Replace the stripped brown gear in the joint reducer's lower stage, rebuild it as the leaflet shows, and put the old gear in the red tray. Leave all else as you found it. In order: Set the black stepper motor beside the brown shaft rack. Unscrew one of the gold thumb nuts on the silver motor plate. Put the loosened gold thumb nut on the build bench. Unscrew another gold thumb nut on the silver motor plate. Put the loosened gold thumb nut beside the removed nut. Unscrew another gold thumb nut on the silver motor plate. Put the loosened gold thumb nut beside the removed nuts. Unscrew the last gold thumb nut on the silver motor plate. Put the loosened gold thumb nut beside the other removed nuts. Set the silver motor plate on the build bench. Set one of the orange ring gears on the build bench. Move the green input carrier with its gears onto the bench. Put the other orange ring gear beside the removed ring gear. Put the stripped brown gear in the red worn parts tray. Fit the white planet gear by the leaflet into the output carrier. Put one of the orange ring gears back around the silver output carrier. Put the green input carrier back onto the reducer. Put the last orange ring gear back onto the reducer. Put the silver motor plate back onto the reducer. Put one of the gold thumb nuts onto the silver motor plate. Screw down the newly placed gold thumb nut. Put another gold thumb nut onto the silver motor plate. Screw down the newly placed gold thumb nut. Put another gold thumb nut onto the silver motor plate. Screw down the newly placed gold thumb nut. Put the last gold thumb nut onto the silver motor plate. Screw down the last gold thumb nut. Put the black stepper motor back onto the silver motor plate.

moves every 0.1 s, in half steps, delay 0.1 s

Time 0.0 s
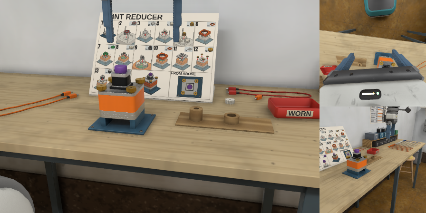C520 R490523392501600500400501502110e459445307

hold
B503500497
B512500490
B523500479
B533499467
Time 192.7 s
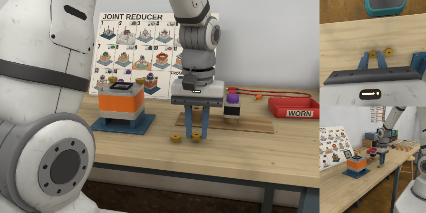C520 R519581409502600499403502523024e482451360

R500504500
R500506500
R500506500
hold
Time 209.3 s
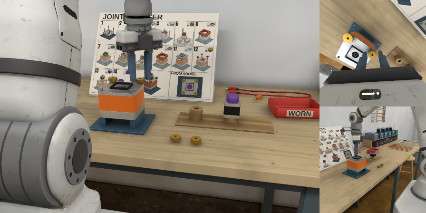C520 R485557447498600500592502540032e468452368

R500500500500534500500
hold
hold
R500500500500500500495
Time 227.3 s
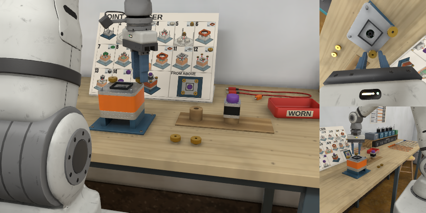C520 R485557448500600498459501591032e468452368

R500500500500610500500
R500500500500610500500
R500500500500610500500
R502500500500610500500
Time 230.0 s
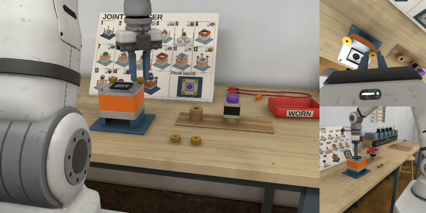C520 R485557448499600500588501547024e468452368

R502498500500388500500
R502498500500388500500
R502498500500388500500
R504498500500388500500
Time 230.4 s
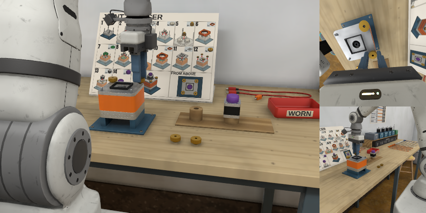C520 R485557448499600499531501595024e468452368

R504498500500388500500
R504498500500390500500
R502498500500390498500
R502498500502388498504
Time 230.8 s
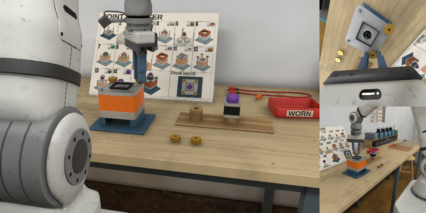C520 R485557447499600498455501589024e468452368

R502498500502388500500
R502498500500390500500
R502498500500390500500
R502498500500390500500
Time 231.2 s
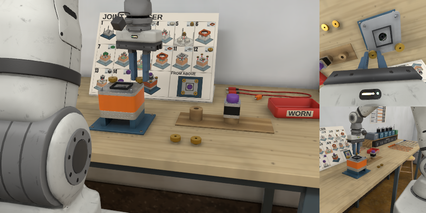C520 R485557447501600499405501532023e468452368

R502500500500390500500
R502498500500390500500
R502498500500390500500
R502498500500390500500
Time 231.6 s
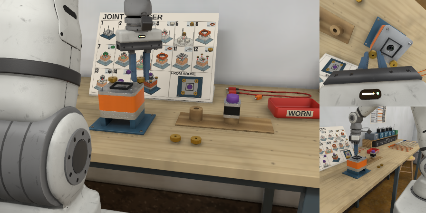C520 R485557447501600500410501456023e468452368

R502498500500390500500
R500498500500388500500
R500498500502388500500
R500498500502390500500
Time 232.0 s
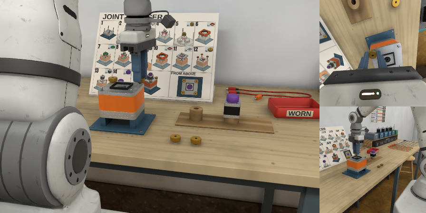C520 R485557447501600500467501406023e468452368

R500498500500390500500
R500498500500390500500
R500498500500392500500
R500498500500402500500
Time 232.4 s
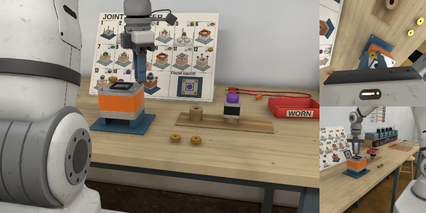C520 R485557447500600501543501410023e468452368

R500498500500416500500
R502498500502448500500
hold
R502498500500496500500
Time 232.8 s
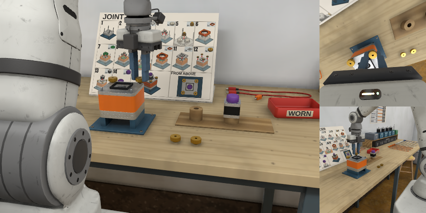C520 R485557447499600501585501448023e468452368

hold
hold
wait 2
R502498500500502500514
R502498500500502498509
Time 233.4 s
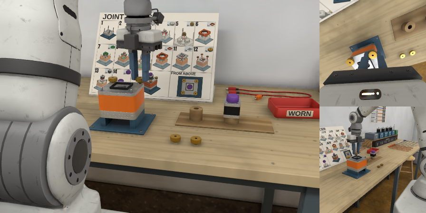C520 R485557447499600501586501449023e468452368

hold
hold
R498500500500518500500
R500500500500548500500
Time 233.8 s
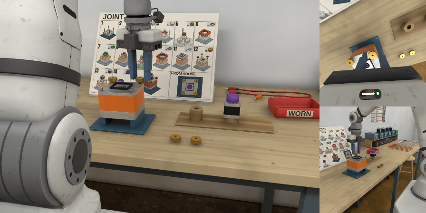C520 R485557447500600501586501448032e468452367

R500500500500578500500
R500500498500598500500
R500500498500606500500
R500500500500610500500
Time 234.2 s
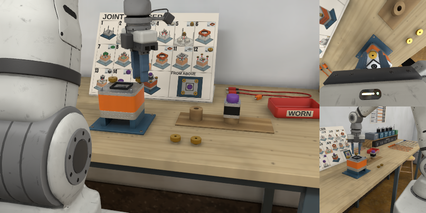C520 R485557447500600501544501410032e468452368

R500500500500610500500
R500500500500610500500
R500500498500610500500
R500500500500610500500
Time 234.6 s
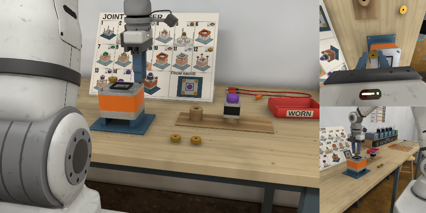C520 R485557447501600501469501405032e468452368

R498500500500610500500
R498500500500610500500
R500500500500610500500
R500500500500610500500
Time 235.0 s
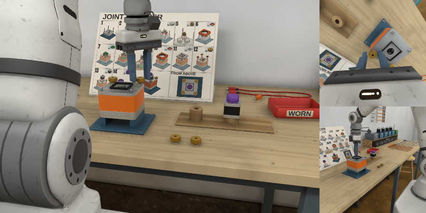C520 R485557447501600500411501454032e468452368

R500500500500610500500
R500498500500610500500
R500498500500610500500
R500500500500610500500
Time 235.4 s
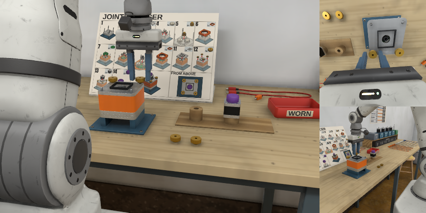C520 R485557448501600499405501530032e468452368

R500500500500610500500
R500500500500610500500
R500498500500610500500
R500498500500610500500
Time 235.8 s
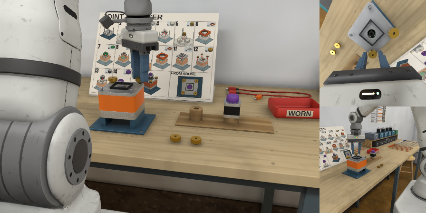C520 R485557448500600498453502588032e468452368

R500498500500610500500
R500500500500610500500
R500500500502610500500
R500500500500610500500
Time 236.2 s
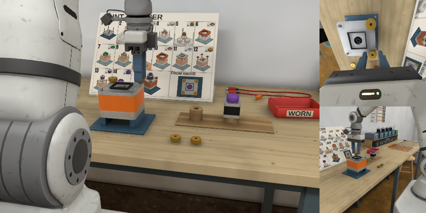C520 R485557448499600499529502596032e468452368

R500500500500610500500
R500500500500610500500
R500500500500604500500
R500500500500594500500
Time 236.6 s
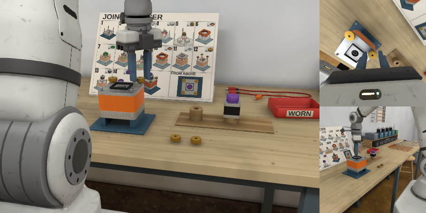C520 R485557447498600500588502548032e468452368

R502500500500568500500
R500500500500534498500
hold
hold
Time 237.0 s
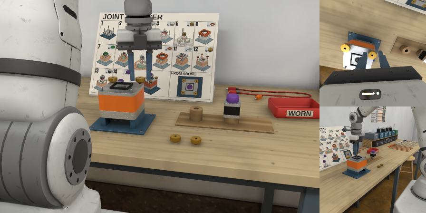C520 R485557447499600501599501510032e468452368

hold
hold
R500500498500500500495
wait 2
R500498500500500500495
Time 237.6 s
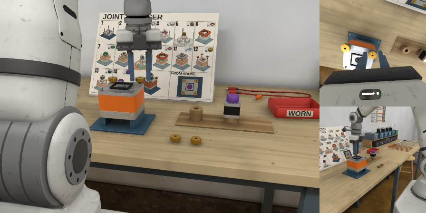C520 R485557447499600501599501511028e468452367

hold
R502498500500500500495
hold
R502498500500500500495
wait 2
R502498500500468500500
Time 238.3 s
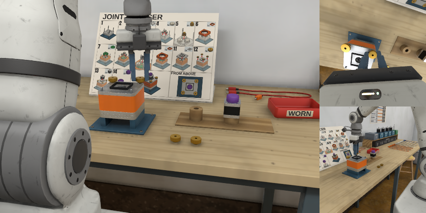C520 R485557447499600500599501511024e468452367

R502496500500434500500
R502496500500408500500
R502496500500396500500
R500494500500390500500
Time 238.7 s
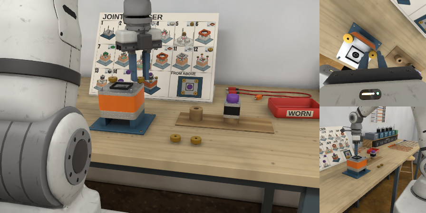C520 R485557447499600500584501555024e468452367

R500494500500388500500
R500494500500388500500
R500492500500390500500
R502494500500390500500
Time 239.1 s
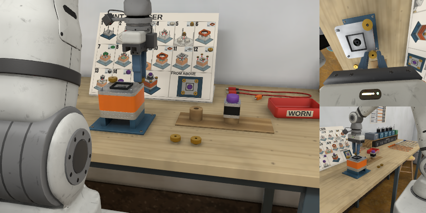C520 R485557448499600499521501598024e468452367

R502494500500390500500
R502494502500390500500
R502494502500390500500
R502492502500390500500
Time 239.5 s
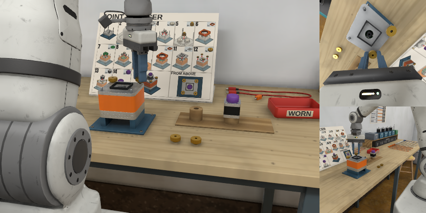C520 R485557448500600498446501584024e468452368

R502492500500390500500
R502492500502390500500
R502492500502390498500
R502492500502390498500
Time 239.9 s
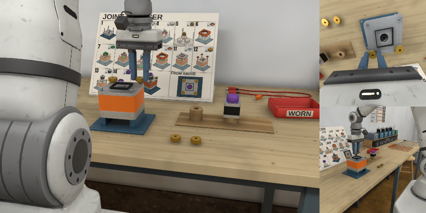C520 R485556447500600499403501523024e468452368

R502498500500388500504
R500500500498390500500
R500500500500390500500
R500500500500390500500
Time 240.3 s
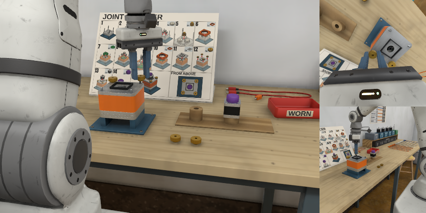C520 R485556447501600500415501447023e468452367

R500500500500390500500
R500500500500390500500
R500502500500390500500
R500500500500390500500
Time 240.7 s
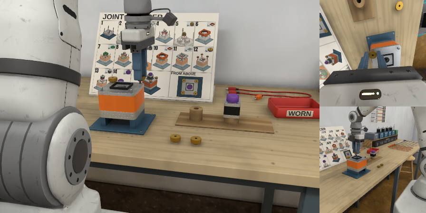C520 R485556447501600501477501403023e468452367

R500500500500390500500
R500500500502390500500
R500500500502392500500
R500500500500400500500
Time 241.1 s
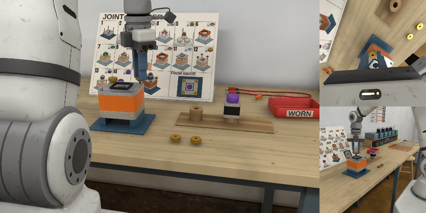C520 R485556447500600501551501414023e468452367

R500500500500416500500
R500500500500448500500
hold
hold
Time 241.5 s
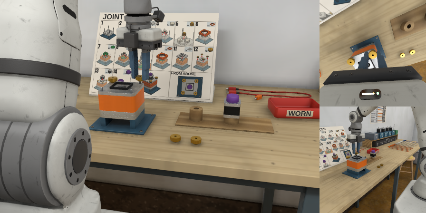C520 R485556447499600501586501449023e468451367

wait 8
R500496500
R500492500
R500490500
R500490500
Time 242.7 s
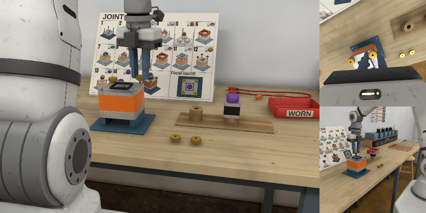C520 R485555447499600501586501449023e468451367

hold
R500496500
hold
hold
R500494500500506500500
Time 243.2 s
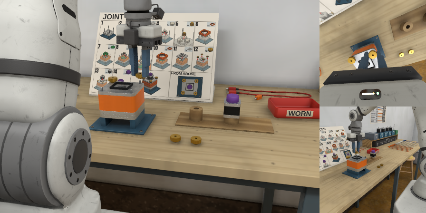C520 R485554447499600501586501449023e468451366

R502490500500512500500
R502486498500520500500
R504486496500526500500
R507488491500532500500
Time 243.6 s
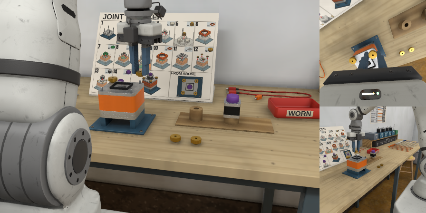C520 R486552447499600501582501442023e468451366

R512492487500536500500
R514496486500538500500
R516498486500540500500
R516498486500540500500
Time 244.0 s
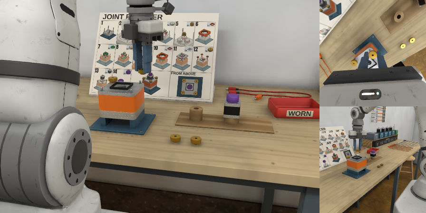C520 R487551445499600502565502424023e468450363

R516500486500540500500
R516502484500538500500
R516502484498538500500
R516502484498540500500
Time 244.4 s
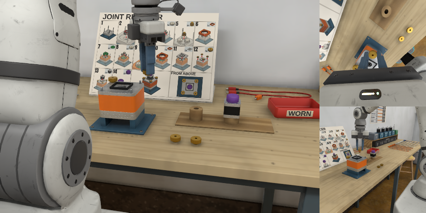C520 R491551442500600502541502409023e469449361

R518500484500540498500
R518500484500540498500
R516500484500538500500
R516502484500538500500
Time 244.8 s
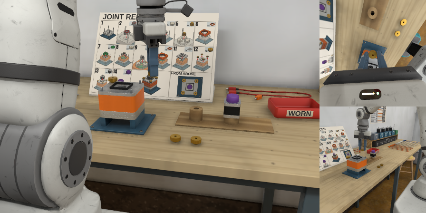C520 R494551439501600501514501401023e469449360

R518502486500540500500
R518500484500540500500
R518502484500538500500
R518500484500538500500
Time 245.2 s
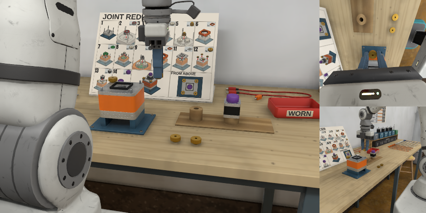C520 R497551436501600501486501401023e470449358

R516500484500540500500
R516502486500540500500
R516502486500540500500
R516502484500540500500
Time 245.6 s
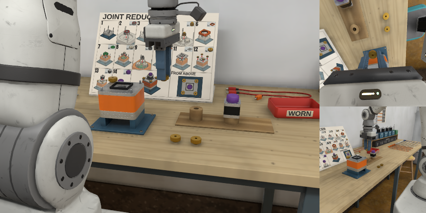C520 R501552432501600501459501409023e471448356

R516502484498538500500
R516504484498538500500
R516504486500540500500
R516506484500540500500
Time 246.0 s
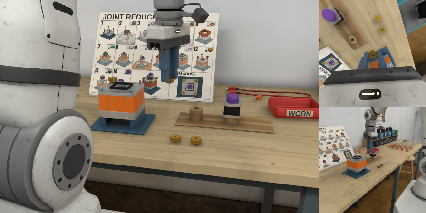C520 R504553429501600500436501423023e471448355

R516508484500540500500
R516512486500538500500
R514514487500538500500
R510518487500540500500
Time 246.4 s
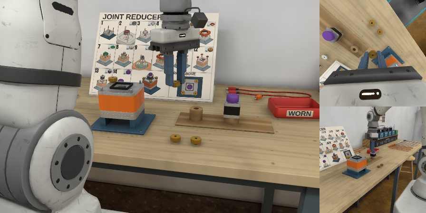C520 R507554426501600500417501445023e472448354

R509524489500540500500
R507532491500540500500
R505540495500538500500
R502548496500538500500
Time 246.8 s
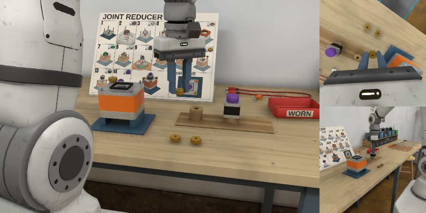C520 R509559424501600500405501470023e474448356

R500554500500540500500
R500556500500540498500
R498556500500538498500
R498550500500534500500
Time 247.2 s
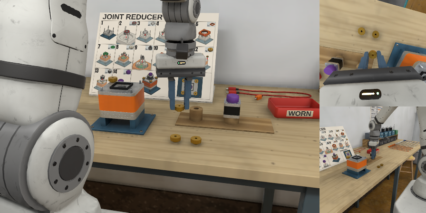C520 R510570424501600499400501498023e477450361

R500542500500530500500
R502532500500522500500
R500524500500516500500
hold
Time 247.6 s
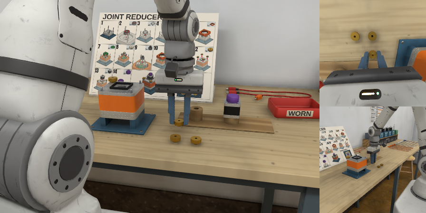C520 R510579424501600499402502519023e479453366

R500504500
hold
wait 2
R500500500
R500504500
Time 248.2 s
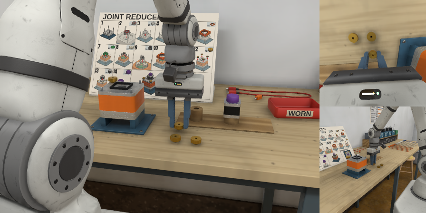C520 R510581424501600499403501523023e480453368

R500506500500502500500
hold
R500502500
R498504500
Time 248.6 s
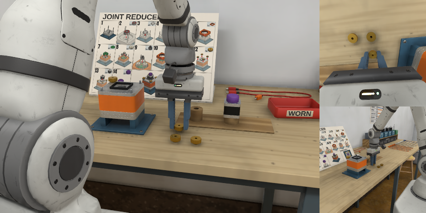C520 R510582424501600499403501524023e480454368

hold
R500504498
R502504498
R502504500
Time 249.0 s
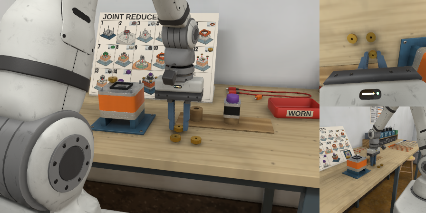C520 R510583424501600499403501524023e480454369

R500504500
R500504500
R500504500
R500500500
hold
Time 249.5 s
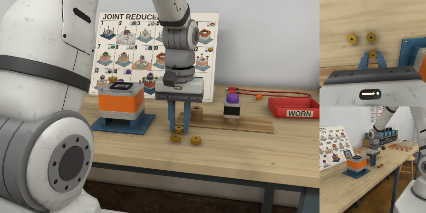C520 R510583424501600499403501524023e481454369

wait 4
R500500500500500500515
R500500500500500500512
hold
hold
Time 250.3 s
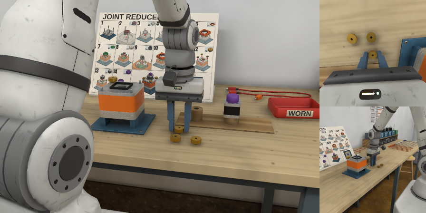C520 R510583424501600499403501524031e481454369

hold
hold
R500484500
R498468500500502500500
R498446500500506500500
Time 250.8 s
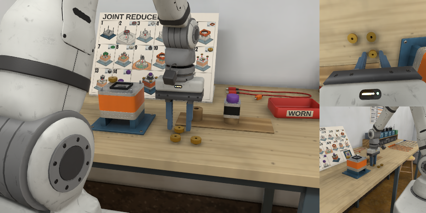C520 R510581424501600499403501524035e481454369

R496432502500510500500
R489428505500520500500
R481436510500532500500
R476452513500538500500
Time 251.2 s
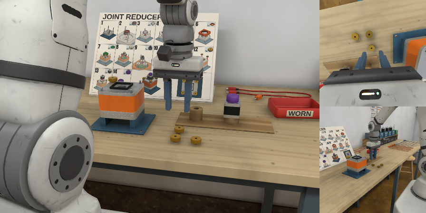C520 R508568425501600499406501534035e476450361

R478466516500540500500
R478474516500540500500
R478478516500540502500
R478480516500540502500
